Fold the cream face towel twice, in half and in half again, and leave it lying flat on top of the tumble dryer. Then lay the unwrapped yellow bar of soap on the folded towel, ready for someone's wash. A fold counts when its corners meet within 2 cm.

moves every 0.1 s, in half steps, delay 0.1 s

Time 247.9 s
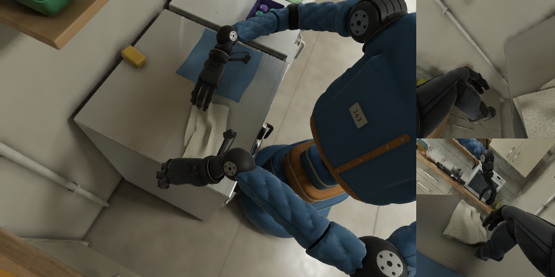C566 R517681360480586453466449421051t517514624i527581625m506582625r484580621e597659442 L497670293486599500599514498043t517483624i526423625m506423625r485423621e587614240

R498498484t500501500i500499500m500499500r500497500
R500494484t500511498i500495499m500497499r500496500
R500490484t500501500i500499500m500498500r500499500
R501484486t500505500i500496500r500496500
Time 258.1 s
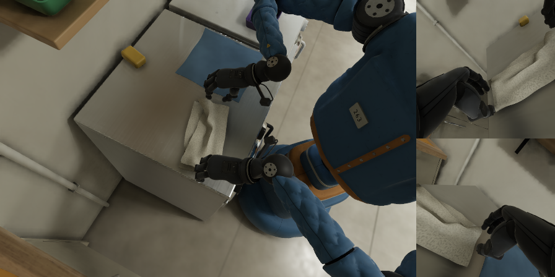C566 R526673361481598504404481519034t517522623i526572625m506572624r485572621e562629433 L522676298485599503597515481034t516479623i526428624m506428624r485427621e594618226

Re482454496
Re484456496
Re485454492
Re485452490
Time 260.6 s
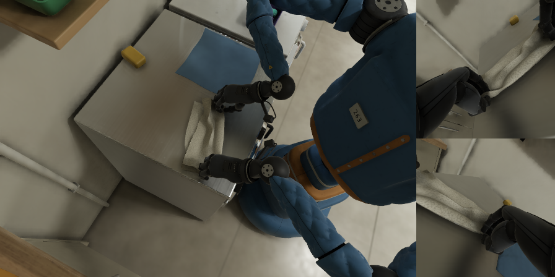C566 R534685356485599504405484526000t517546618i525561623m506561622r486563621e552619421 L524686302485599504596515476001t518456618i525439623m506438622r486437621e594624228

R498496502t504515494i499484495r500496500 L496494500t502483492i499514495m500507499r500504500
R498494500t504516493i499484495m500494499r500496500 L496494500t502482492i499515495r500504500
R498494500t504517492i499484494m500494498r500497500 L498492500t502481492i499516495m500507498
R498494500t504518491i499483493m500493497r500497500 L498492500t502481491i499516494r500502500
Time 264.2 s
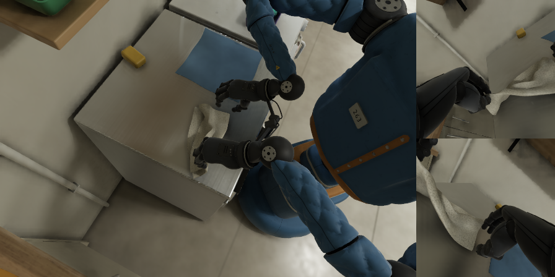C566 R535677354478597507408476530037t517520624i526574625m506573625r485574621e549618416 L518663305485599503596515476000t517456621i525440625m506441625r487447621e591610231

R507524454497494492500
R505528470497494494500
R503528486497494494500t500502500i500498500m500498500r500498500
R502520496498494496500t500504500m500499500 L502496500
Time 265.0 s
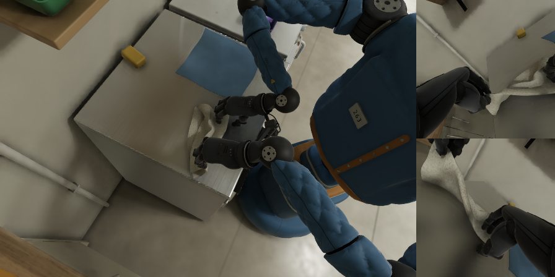C566 R536685345483598504405483524033t517522624i526572625m506572624r485570621e548622409 L518663305485599503596515476000t517456621i525440625m506441625r487448621e591610231

R496500502501500506500t503527491i499485496m500492498r500497500
R498498502501500506500t502521492i499487496m500492498r500497500
R498498502501500506500t502517493i499489496m500492498r500497500
R498498502501500506500i499488496m500493498r500497500
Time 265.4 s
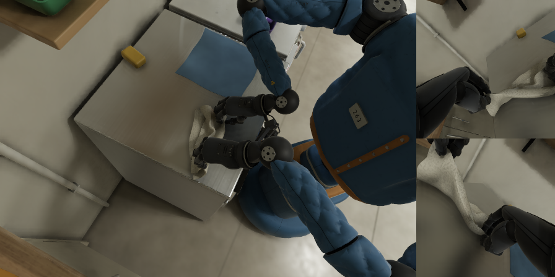C566 R534686345479598505405478524004t519543618i525562622m506565623r486565621e547623408 L518663305485599503596515476000t517456621i525440625m506441625r487448621e591610231

R498498502502500504500t502515493i499487496m500492498r500497500
R498496502t501515493i499486496r500497500
R498494502t501516493m500492498r500497500
R496494502t501517493i499485495r500497500
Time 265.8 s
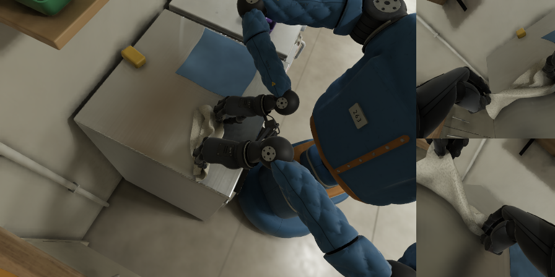C566 R533685346476597506406476524002t519543619i525561623m506562623r486561621e547622408 L518663305485599503596515476000t517456621i525440625m506441625r487448621e591610231

R498494502t501518492i499484495m500493498r500497500
Rt501518492m500493498r500497500
R502498500t502519491i499483494m500493498
Ri499482494m500493498r500498500
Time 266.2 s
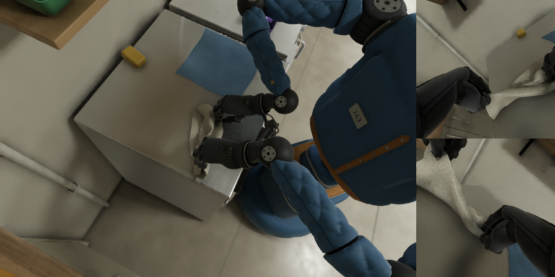C566 R532684346477597506406476524000t519544620i525561624m506559623r486558621e547622409 L518663305485599503596515476000t517456621i525440625m506441625r487448621e591610231

Rt502520490m500492497
Ri498481493r500498500
R502498500500500498500t502521490m500492497
Ri498481492r500498500
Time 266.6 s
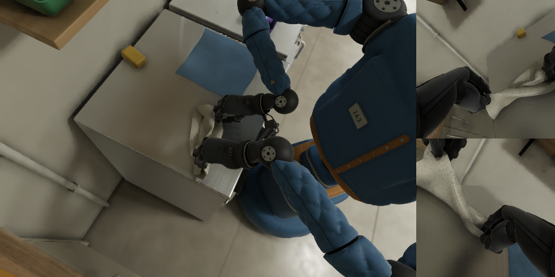C566 R532684346476597506406476524000t519544620i525561624m506557623r487556621e547622409 L518663305485599503596515476000t517456621i525440625m506441625r487448621e591610231

Rt502522489
Ri498480492m500493497
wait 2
R502480504500502500500t502522489e500488502 L494488503502502504500
R499460508500504500500e499474508 L483478508503504508500
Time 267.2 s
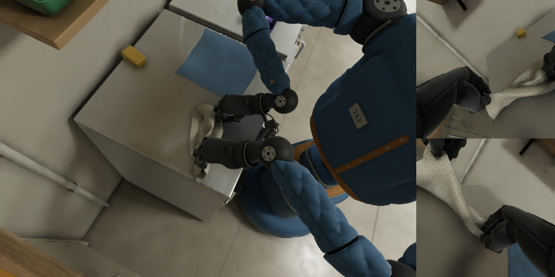C566 R532684346477597506406477524000t519544620i525561625m506556623r487554621e547621409 L518663305485599504596516476000t517456621i525440625m506442625r487448621e591610231

R495438514498506500500i498479492r500499500e502466516 L474470515505504511500
R492424517500506500500t503522489e503460524 L466468519503506510500
R488420521500506498500t503522489e507456529 L459470522503506510500
R481422524e513458534 L455472523503504510500
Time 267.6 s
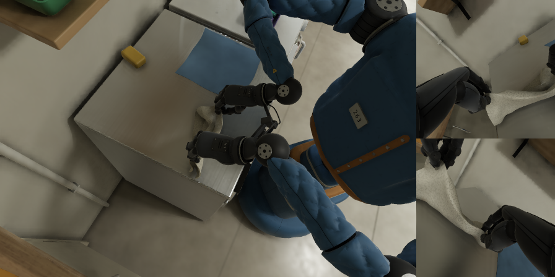C566 R531672349478597506407477527000t518545620i525562625m506551621r487553621e548615413 L512658308479598506594522473000t517456621i525440625m506442625r487448621e590609234

R471430529500504500500i498478491m500497499r500499500e516460540 L455478525503504510500
R460438534500506500500 L455480527503504510500
R448450537500506498500t503522488i498477491 L455484527505504511500
R439464540500506498500 L453488527505504511500
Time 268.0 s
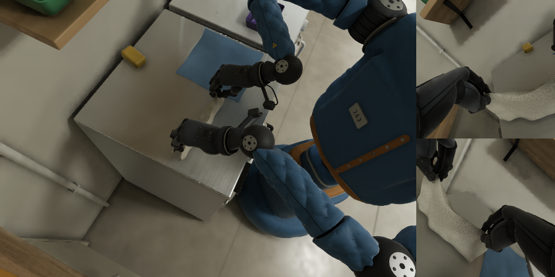C566 R524658355479598507408478531000t518545620i525562625m506551621r487552621e551606421 L501653314472596509591529470000t517456621i525440625m506442625r487448621e587609242

R435474539500506500500 L451492525503504510500
R436482537t503523488 L453494525503504510500
R446486531500504500500 L461494522503504510500
R461488524500506500500m500497499 L470494517503504510500
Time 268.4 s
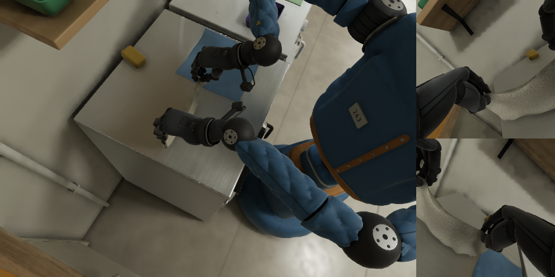C566 R510652364480598508409479535000t518545620i525562625m506551621r487552621e556604429 L490652320466593513588536468000t517456621i525440625m506442625r487448621e584610252

R481492512 L485494506
Rr500499500 L498496500502502504500
Ri498477491
hold
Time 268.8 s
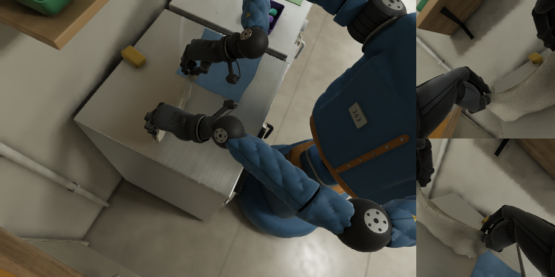C566 R504651367481598508409479537000t518545620i525562625m506551622r487552621e557604430 L485651323462591515585540467000t517456621i525440625m506442625r487448621e584611257

hold
Rt503524488
Ri498477491 L506498499
hold
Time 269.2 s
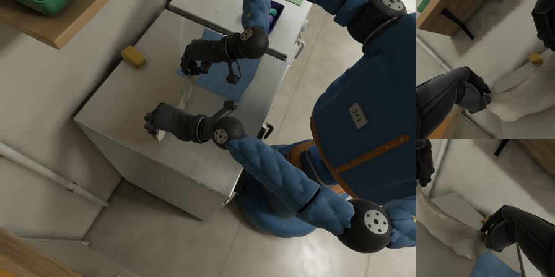C566 R505651367481598508409479537000t518545621i525562626m506551622r487551621e557604430 L485651323462591515585541467000t517456621i525440625m506442625r487448621e584612257

Ri498476490m500496498r500499500
hold
Ri498475490
Rt504524487
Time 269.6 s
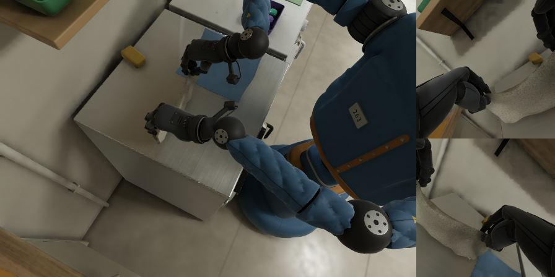C566 R505651367481598508409479537000t518545621i525562626m506550622r487551621e557604430 L485651323462591515585541467000t518456621i525440625m506442625r487448621e584612256

hold
hold
hold
hold
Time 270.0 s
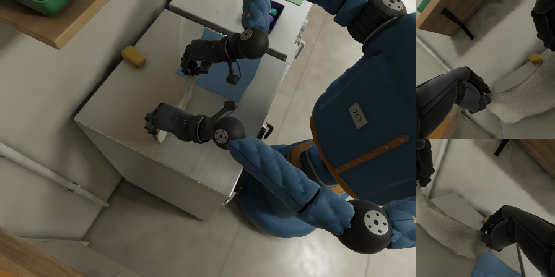C566 R505651367481598508409479537000t518545621i525562626m506550622r487550621e557604430 L485651323462591515585541467000t518456621i525440625m506442625r487448621e584612256

hold
hold
hold
hold
